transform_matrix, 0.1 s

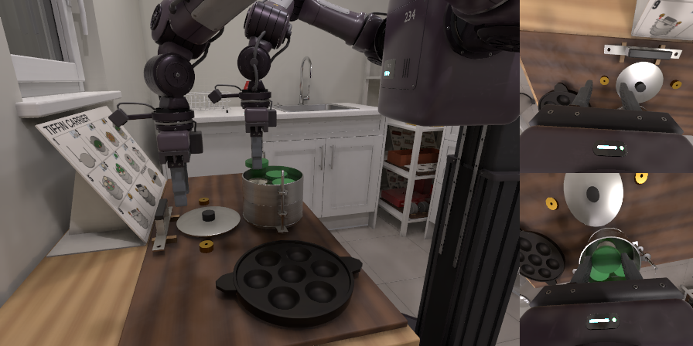R 439 5 939, 0 0 -100, 6 -100 0, 53. L 577 148 915, 0 0 -100, 18 -98 0, 50. Base. Camera 428 645 1115, 1 -95 -31, -100 0 -2
right matrix: 0.998 0.055 -0.001 0.439 0.055 -0.998 -0.001 0.005 -0.001 0.001 -1.000 0.939; gripper: 0.053
left matrix: 0.984 0.180 -0.001 0.577 0.180 -0.984 0.005 0.148 0.000 -0.005 -1.000 0.915; gripper: 0.050
base: 0.000 0.000 0.000

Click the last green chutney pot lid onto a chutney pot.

right matrix: 0.998 0.055 -0.001 0.439 0.055 -0.998 -0.001 0.005 -0.001 0.001 -1.000 0.934; gripper: 0.047
left matrix: 0.984 0.180 -0.001 0.577 0.180 -0.984 0.004 0.148 0.000 -0.004 -1.000 0.915
